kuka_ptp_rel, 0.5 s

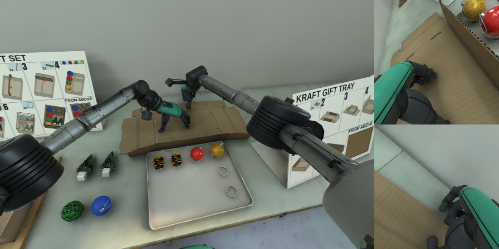R joints 77 15 -67 37 -129 54 -156, 725 -174 8, -8 0 -100, 100 -1 -8, 29, tips 16 17 107, 16 76 107, 6 44 74, -10 40 66, -22 39 60. L joints 75 4 -73 46 97 -62 -60, 574 -87 14, 1 -5 -100, 0 100 -5, 96, tips 15 12 122, 21 -103 125, 3 -105 125, -12 -104 122, -28 -101 104. Torso joints 231. Base. Head -14 38. Camera 139 -20 484, 67 -19 -71, -24 -97 3

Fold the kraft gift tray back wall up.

R: PTP_REL {A1 -0.37, A2 -0.60, A3 -0.07, A4 -1.44, A5 0.19, A6 -1.07, A7 -0.60}
R: GRIP(28.7)
L: PTP_REL {A1 0.02, A2 -0.09, A3 0.03, A4 -0.20, A5 0.02, A6 -0.03, A7 -0.12}
